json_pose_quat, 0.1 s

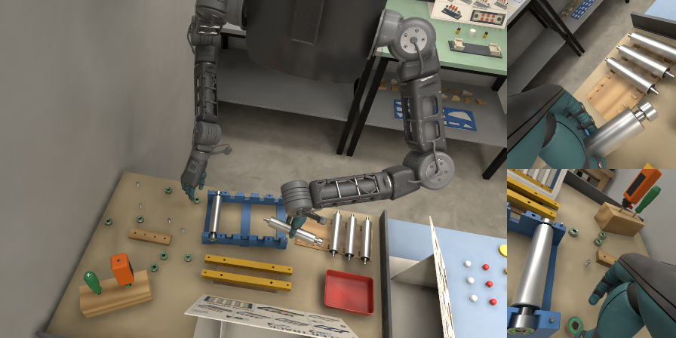R 237 -259 56, 0 0 -100, 98 -17 0, 23, tips 15 21 124, 15 74 126, 6 43 74, -10 40 66. L 339 103 168, 29 -6 -96, 95 -13 30, 26, tips 15 -27 124, 21 -68 125, 4 -68 125, -13 -68 122. Base. Camera 981 113 1211, -61 -15 -78, -30 95 6
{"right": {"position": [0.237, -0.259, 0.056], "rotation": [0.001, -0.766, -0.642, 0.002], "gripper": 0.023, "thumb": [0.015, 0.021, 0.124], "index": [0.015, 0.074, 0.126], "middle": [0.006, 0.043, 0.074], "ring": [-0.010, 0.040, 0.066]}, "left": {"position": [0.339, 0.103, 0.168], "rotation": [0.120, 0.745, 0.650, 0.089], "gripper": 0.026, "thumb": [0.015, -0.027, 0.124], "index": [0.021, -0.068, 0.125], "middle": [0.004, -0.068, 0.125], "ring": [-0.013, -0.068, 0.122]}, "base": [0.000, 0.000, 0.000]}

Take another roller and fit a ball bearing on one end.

{"right": {"ring": [-0.010, 0.040, 0.065]}, "left": {"position": [0.338, 0.104, 0.168], "rotation": [0.121, 0.748, 0.647, 0.089], "gripper": 0.011, "thumb": [0.015, -0.047, 0.118], "index": [0.020, -0.056, 0.122], "middle": [0.004, -0.060, 0.123], "ring": [-0.013, -0.066, 0.122]}}
